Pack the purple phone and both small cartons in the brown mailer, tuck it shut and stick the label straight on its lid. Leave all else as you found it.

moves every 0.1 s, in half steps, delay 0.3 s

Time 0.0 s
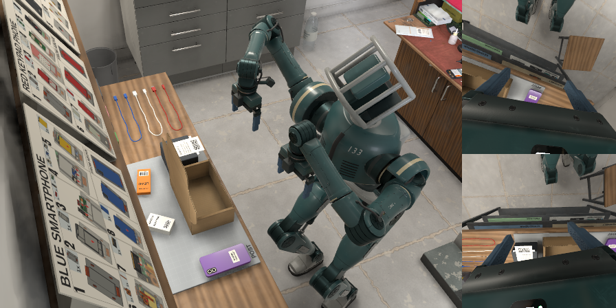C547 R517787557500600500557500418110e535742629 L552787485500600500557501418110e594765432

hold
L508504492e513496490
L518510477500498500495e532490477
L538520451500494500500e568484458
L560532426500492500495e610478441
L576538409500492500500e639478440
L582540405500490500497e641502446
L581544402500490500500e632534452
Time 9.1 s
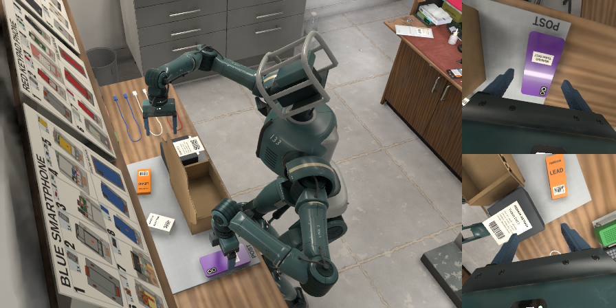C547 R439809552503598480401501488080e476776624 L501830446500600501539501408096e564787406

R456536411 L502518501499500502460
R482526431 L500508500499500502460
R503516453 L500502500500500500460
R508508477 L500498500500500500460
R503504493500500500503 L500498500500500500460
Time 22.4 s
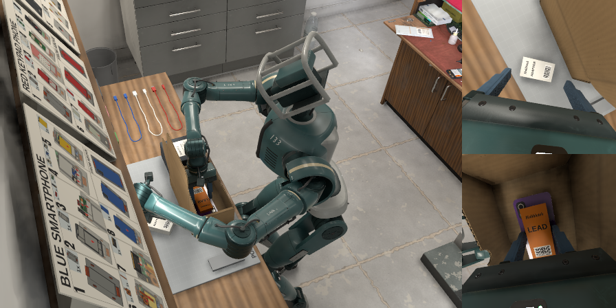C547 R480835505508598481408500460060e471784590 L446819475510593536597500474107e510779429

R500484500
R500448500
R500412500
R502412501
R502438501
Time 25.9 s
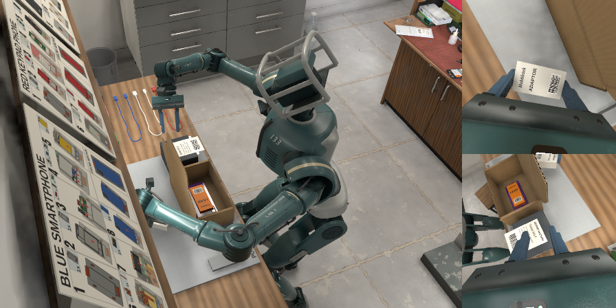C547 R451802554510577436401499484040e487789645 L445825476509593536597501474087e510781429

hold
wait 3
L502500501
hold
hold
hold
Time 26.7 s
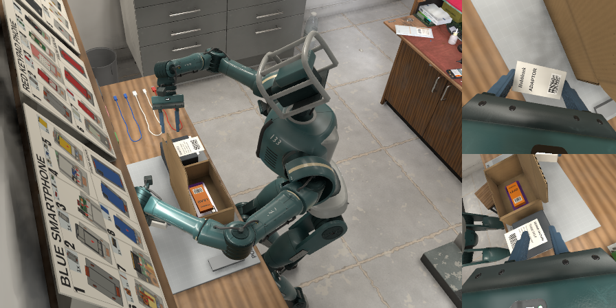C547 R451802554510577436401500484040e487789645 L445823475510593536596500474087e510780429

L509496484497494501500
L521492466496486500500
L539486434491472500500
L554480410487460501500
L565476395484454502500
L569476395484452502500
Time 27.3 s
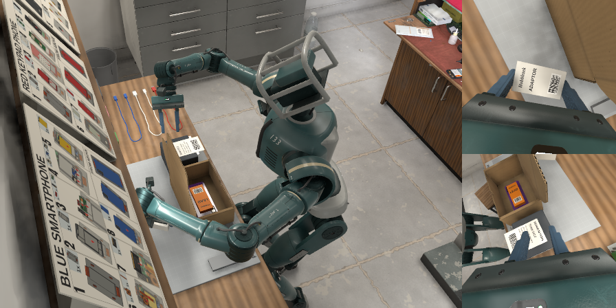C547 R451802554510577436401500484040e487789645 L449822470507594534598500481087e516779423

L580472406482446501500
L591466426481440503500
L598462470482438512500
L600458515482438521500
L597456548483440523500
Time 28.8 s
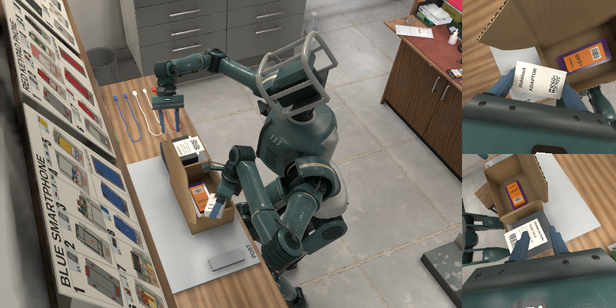C547 R451802554510577436401500484040e487789645 L490808482466593484506519598087e527762421

L476578555513470506500
L490578524507488503500
L496562509
L500540504
L501522503500500500514
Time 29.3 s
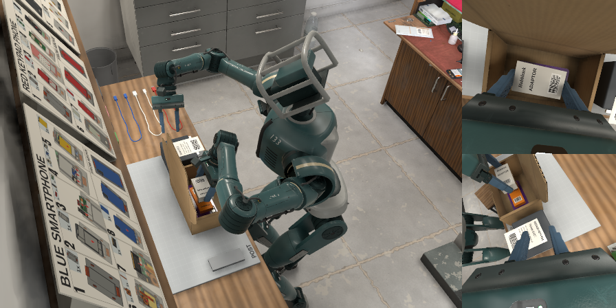C547 R451802554510577437401500484040e487789645 L481823504466593484461501592087e506764438

L499510502500500500513
hold
hold
hold
L500496500
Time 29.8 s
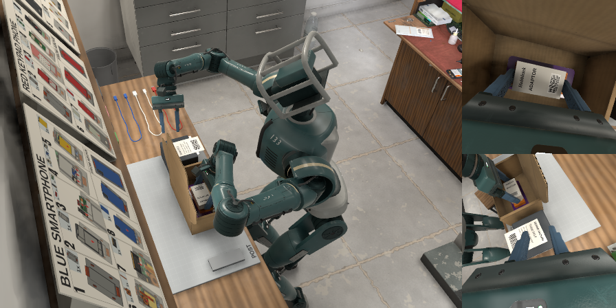C547 R451802554510577436401500484040e487789645 L480831505466593485461501592100e505767439

L500490500
L500464500e512476498
L502436501e519460497
L502430501
L500444500
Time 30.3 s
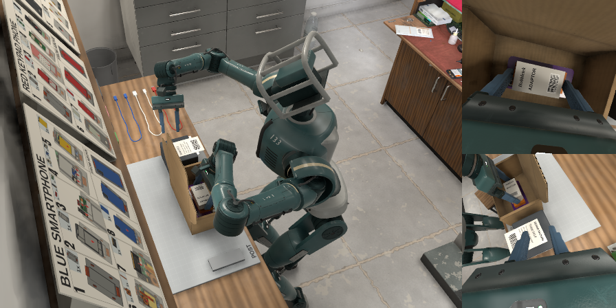C547 R451802554510577437401500484040e487789645 L480828505466593485461501592100e505765439

L500466500
L500486500
hold
hold
B498500502
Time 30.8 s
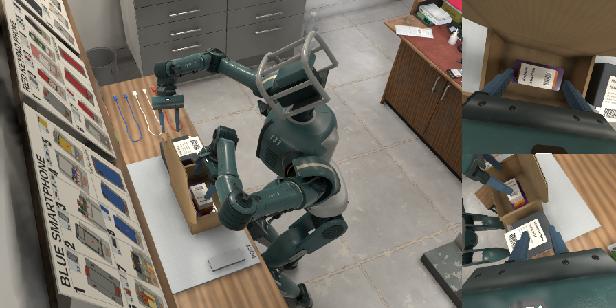C547 R451802554510577436401500484040e487789645 L481815505466593485461500592100e509759438

B489499509
B476496520
B461493532
B450491541
B443490547
B442489549
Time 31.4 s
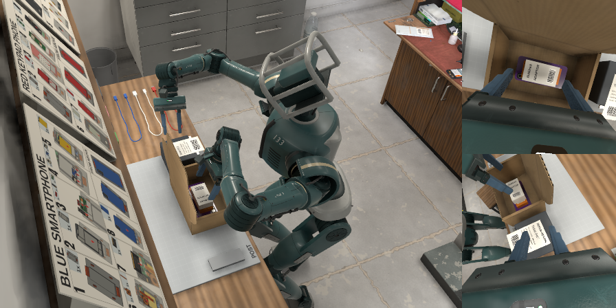C547 R457803551513577437402500480040e490789643 L488816503467593484457501590100e523759438

B446490546
B453491540
B464494531
B478496519
hold
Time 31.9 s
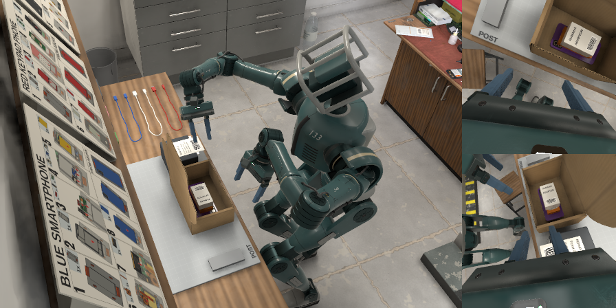C547 R485802543523577440407500464040e502789639 L524816501469593478443500582100e569759443

hold
hold
hold
hold
hold
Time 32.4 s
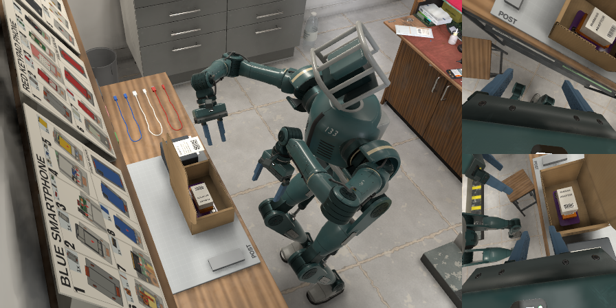C547 R492802542526577441409500459040e504789639 L533816501471593477439501579100e577759444

R482494501498504499500 L488490488504510502494
R462484503494508499503 L474478474506524502478
R429468502489516500500 L451462453512544503500
R402458505486520498497 L432448436518562503477
R388454506485518500500 L427442423518572510500
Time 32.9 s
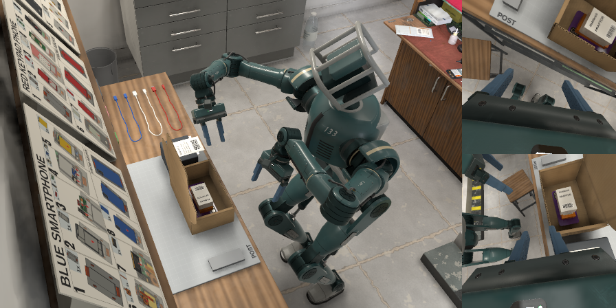C547 R490801542525576440408500461040e504789638 L532814500469593480443499582090e581761441

R385454505485512504496 L426438418515576515483
R387458504487510505507 L428436414510576522500
R393464502490510502500 L433436412507574529488
R418478493495514496500 L433442412505574533500
R446492483498516488500 L429448417507574534494
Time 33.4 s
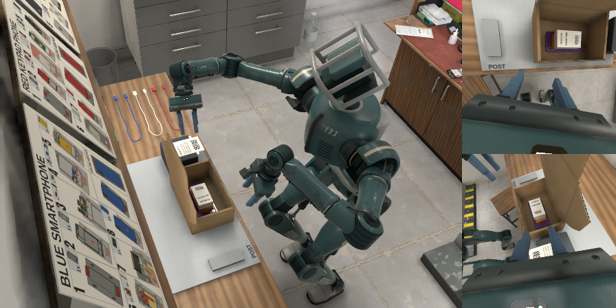C547 R463790543516567428404495474036e501786630 L514800481460590515500484599052e595772431

R471502485502512490500 L419466435506568537500
L411484455506558542500
L418496469505546539500
R500500500 L435500479503534529500
L459502489501520518500
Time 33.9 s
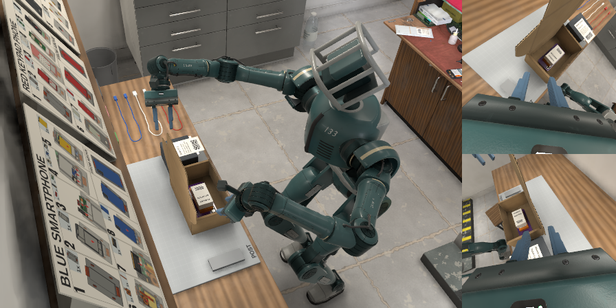C547 R447786541512565425401500484037e499782619 L495787460455575549563488576037e585778433

L481502498500508509503
L496500500498502504500
L500500500499500502496
hold
hold
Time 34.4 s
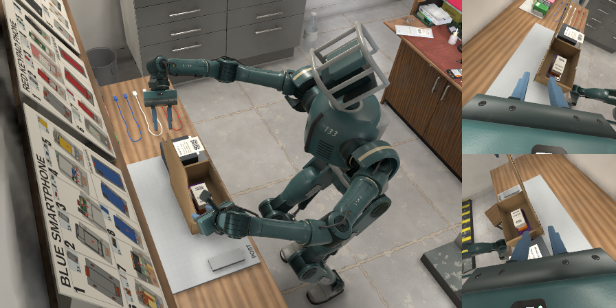C547 R447787541512565425401500485037e499782619 L483787456454564561580500560040e576780439

hold
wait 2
R498500499 L497498501
hold
hold
R500500500
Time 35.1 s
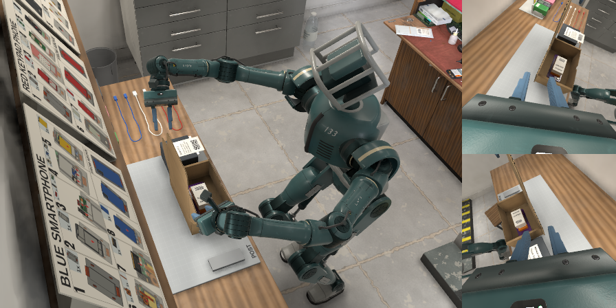C547 R447786541512565425401500485037e499782619 L482787456453564561580500560036e576780439

hold
R500500500500500500497 L498500499500500500497
R501506494 L496506505
R502512486498500499492 L491512511500500500493
R504524471 L482524521
R506532461500500500492 L477532529498500499491
R509536460506502501500 L477534534495498496500
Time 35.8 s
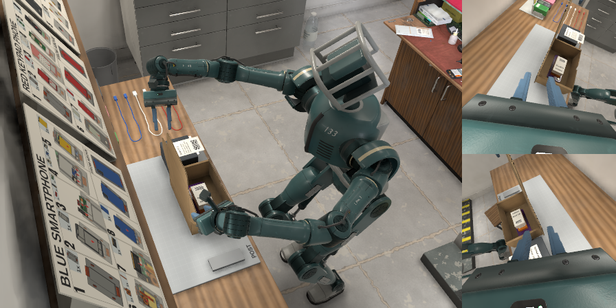C547 R447787540512565425401500485029e499782619 L482787457453564561580501560028e575780439

R508530466513504501492 L483530530491496492492
R509518480523508503500 L493518521482492486500
R509506495535512504500 L502508512473488477497
R510502502542514503500 L505502509468486473500
R510500502542514503500 L506502507469486471500
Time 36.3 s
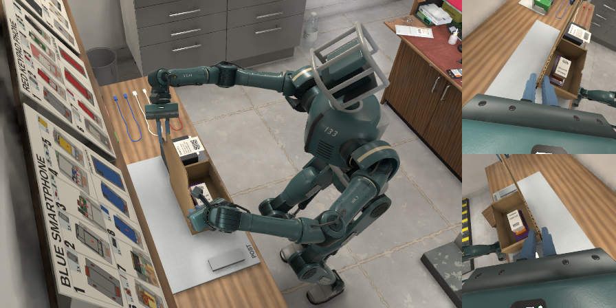C547 R449795531510569428401500487010e498783614 L477795464455569557578500562009e572780442

R510500502540514502500 L507500505469486471500
R510498502541514500490 L507500505469484471500
R511498500542514499500 L508500506470484469500
R511500500542516499500 L509500508472484468495
R513502501534526497500 L510498513478474475500
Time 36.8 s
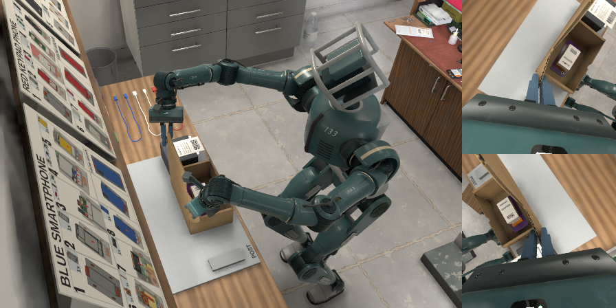C547 R451796531500591458400500499009e500772604 L478795466470591530571500571005e565770451

R519502497525538498500 L511496516487462484500
R523500492513552499500 L512498518492448492500
R528502490506560502500 L512498523496440498500
R528504490500564504500 L512500527497436503500
R529504489499562508500 L512502527497436507500
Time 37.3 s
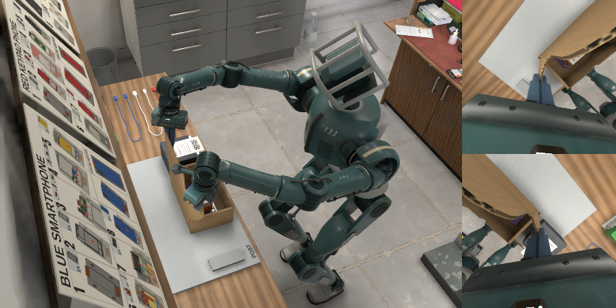C547 R455795532497599484403501525003e502766595 L481795468486599508550500587002e560764459

R529506489496562509500e500488524 L512504527497438512500
R531508489493560512500 L514506528497440516500
R530510491489556515500 L514510528498444521500
R532512492486550518500 L516512524498448525500
R529518497482538523500 L519516521495462531500e533490473
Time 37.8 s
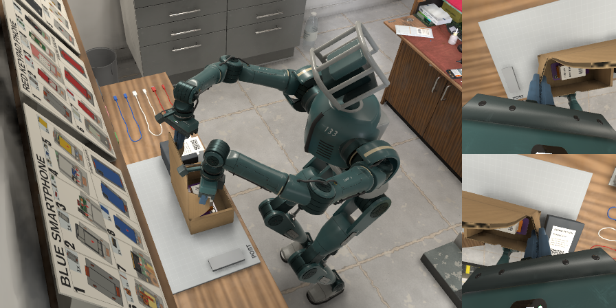C547 R461796529482597486433498575002e501765603 L484796475478597495493503600002e566762453

R530524502481524529500 L521520516493474536500
R529528508481512533500 L525524513488486538500
R526532511482504536500 L524528510485494539500
R524534510484502537500 L523530508483498539500
R520536509484502537500 L521532507483500539500
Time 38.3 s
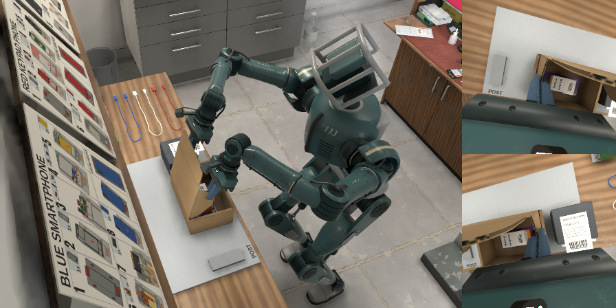C547 R469800529454587482463501593002e501766614 L489800481455587480459499591002e574761446

R518536510484500537500 L518532508484500537500
R516538509484500537500 L515534506484500537500
R514538508485500535500 L513534506486498533500
R511536505486500533500e494532498 L510534502487498531500e487530501
R507530503489500526500e496524494 L506526502490500524500e486522503
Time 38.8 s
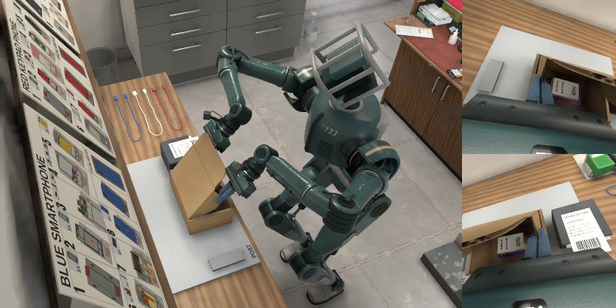C547 R474808531426561470463502593002e501772621 L495809483427561468459498591002e579766440

R506522502493500517500 L504518502494500515500e490518502
Le495508502
hold
hold
hold
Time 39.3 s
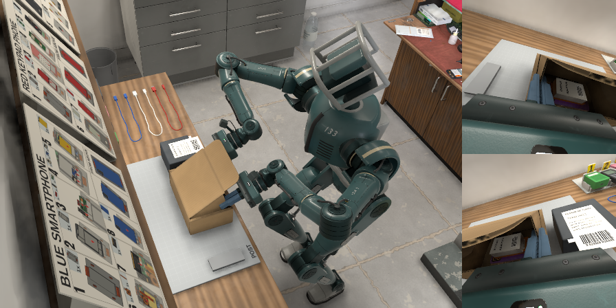C547 R476815532414537464462503593002e499778620 L497816484415538463459497591002e576772440

R501506503500500500516 L500500500500500500516
hold
hold
hold
R502496501501500498500 L504498502
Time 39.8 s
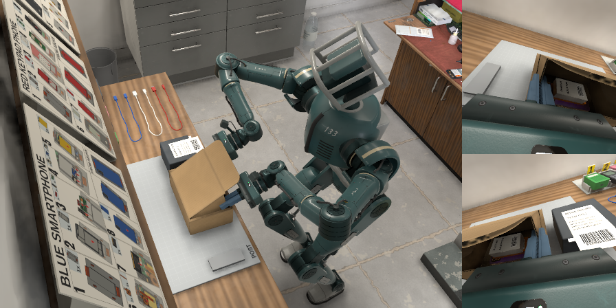C547 R477816532414537464462503593009e499779620 L497815484415537463459497591012e576773440

R509492504502500496500 L509492504501500498500
R520484509502500494500 L521484507501500494500
R533474514506500492500 L534472512502500490500
R545486522508496482500 L539466510512502488504e533470488
R554518526511488465500 L536466502532506486500e561482470
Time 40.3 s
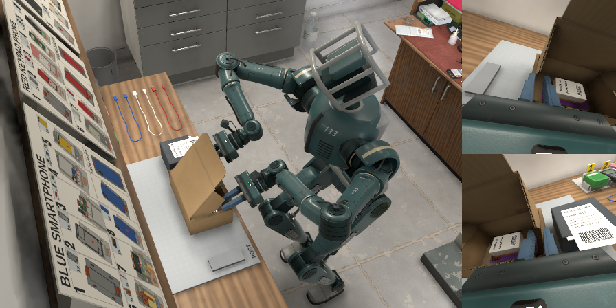C547 R478815533415539464462503593018e500777621 L498814484415539463459497591018e577771440

R557552529510480452503 L528470495551508487505e585502454
R559574530508476447500 L523472488564508488500e599518451
R562582529507476444495 L517474486570508489504e601528457
R563570521502474444500 L512472483572508490500e593530466
R565550511493474447497 L507472483571508487503
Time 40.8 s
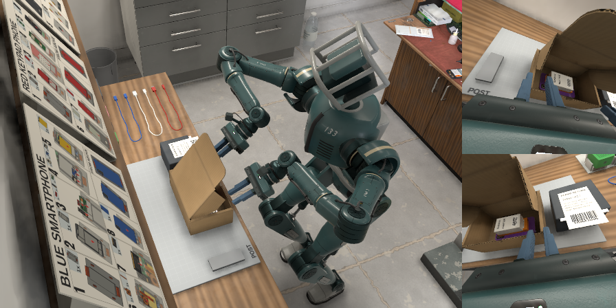C547 R491819539434563460454507589021e503777633 L507806485419556480462477590027e594769432

R568526499481476448500 L504476486568508484500
R568504488471478451500 L498480490567508481503
R566488483465480450500 L494480489570508480500
R557472479459482454500 L492478488570508478500
R540448474451490462503 L490476489570508480500
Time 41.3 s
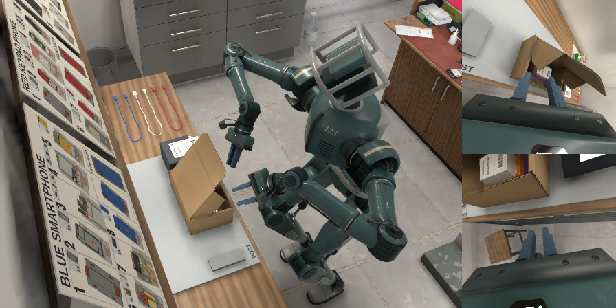C547 R509833542481581445445538575016e509785648 L509799481427563526461431561037e612776426

R526432470447496466497 L489476491568510479505
R516424472446500468500 L488474493568510479500
R500418474445506472500 L485470494567510477500
R483412479444514474500 L485466495567512472500
R465410485445520476500 L482466497565516471500
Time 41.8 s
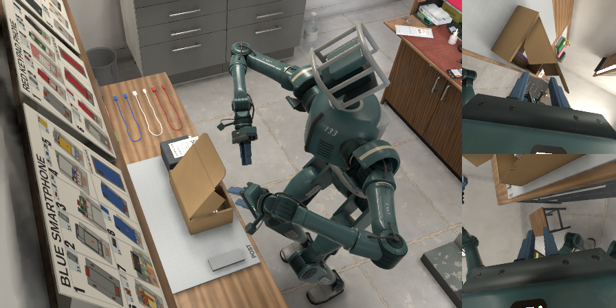C547 R521820535514551415461582543013e516791658 L507793478441546567449415514042e610785425

R454414491447526477500 L482466497562516472500
R441422494449532478497 L484470497553512477505
R432436501455538478500 L488478497538508484500
R424452504463546475500 L492488499522506490500
R423476502473552473500 L497494501509502495497
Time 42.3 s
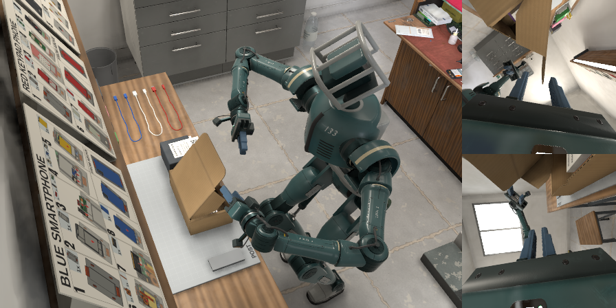C547 R513797531504502400485599501013e520802661 L502784476458511590429434475042e598792428

R430510496488554473500 L500498500503500499500
R444546484507552475500
R464572472525548478500
R491586459539540486503
R512580457542528494503
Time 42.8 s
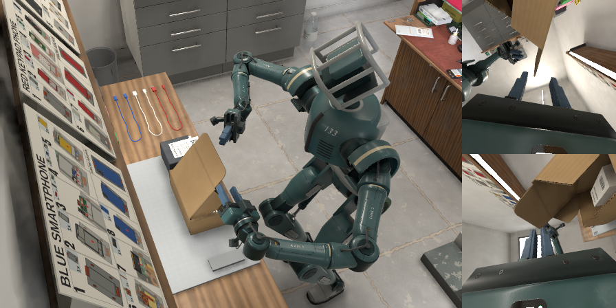C547 R494792531459483411503598480009e514801654 L501781476462500592424443468044e596793428

R514558467534518497503
R509534480520512498503
R503514493509506500503
R501504498502502501495
R500500500500500500500
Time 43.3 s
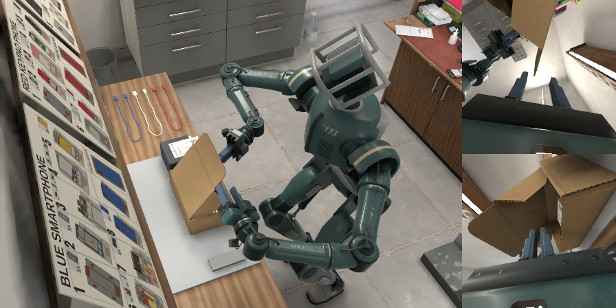C547 R493810522435512425509599508010e503803633 L501782476462500592424443469044e596793428

hold
R500498500
hold
hold
hold
L497502507499500502495
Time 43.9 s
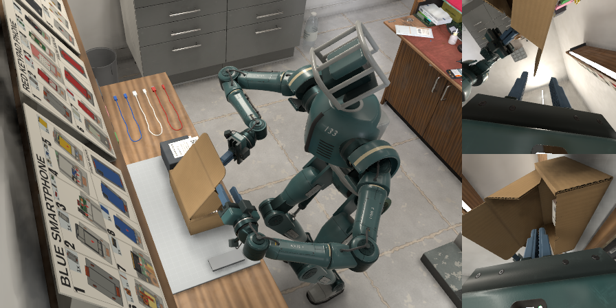C547 R493811522433514427509599510003e503803633 L501781476462500592424443469044e596793428

L494504515498502504484
L491504526
L488502534499502502487
L485500539
R498502499500500500495 L484500537499500502496
R490510493 L490500528
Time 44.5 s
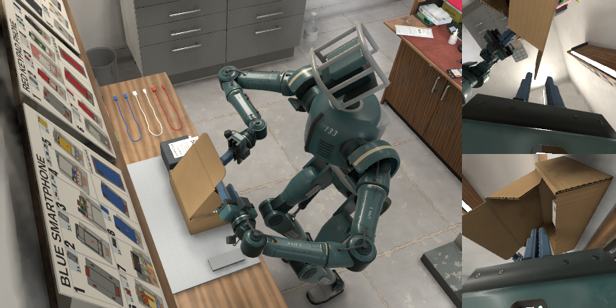C547 R493811522433514427509599510003e503803633 L499782481463500593425441470019e594794429

R483516488500502500500 L495500515500500500485
R489512491 L497500507
hold
L499500502
R499502502 L499502502499500502500
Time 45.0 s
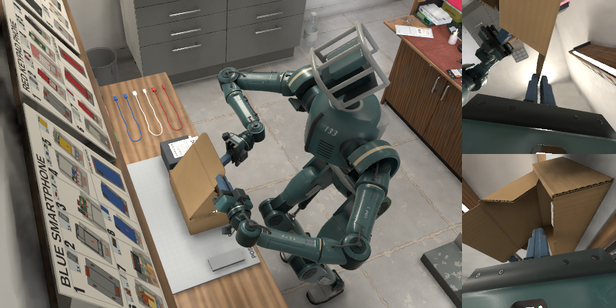C547 R490813520433514427509599510000e503804631 L496782487463500593425441470002e591794430

R497510501 L503504503496500509500
R496520500 L507508503492500518500e511500496
R496526498 L515516506485500535500
R496524498e503508499 L520524509478500551500
R500514500 L522530510476500561500
R505508504 L518532508474500565500
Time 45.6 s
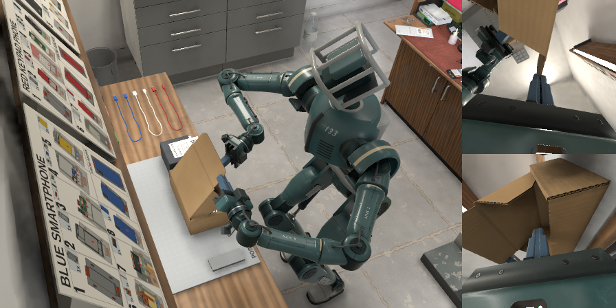C547 R490816520433514427509599510000e503806631 L498783488463500593432432473001e592795430

R508506506 L516534509473500567500
R510504507 L512534507473500567500
R507500505 L508536506474500565500
R505494504501500498514 L506536502472500564500
R512480507501500498507 L504536502471500566500
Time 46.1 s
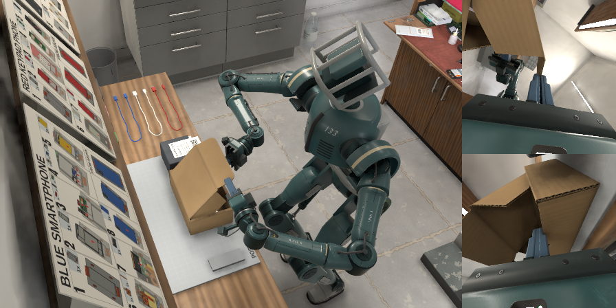C547 R491818520433513427509599510000e504807632 L503791490463500593479402492001e598803429

R516468518500500500512 L499536502473500567500
R498472556492500508500 L497536501474500565500
R474484596486498513514 L496534500472498564500
R461496616486498513500 L492530499472498564500
R458500617489498510505 L490528498474500565500
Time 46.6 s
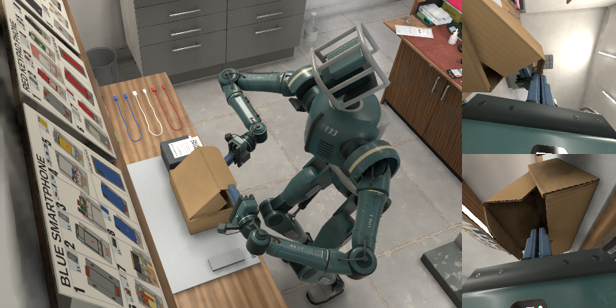C547 R494813524433513427509599509009e506805638 L505800491463500593538409515001e599811431

R457504614 L488528497475500563500
R458510613 L490528498476500561500
R468524584 L496530498481500549500
R479536548 L504532502485500535500e507516503
R489534519 L506532502490498524500
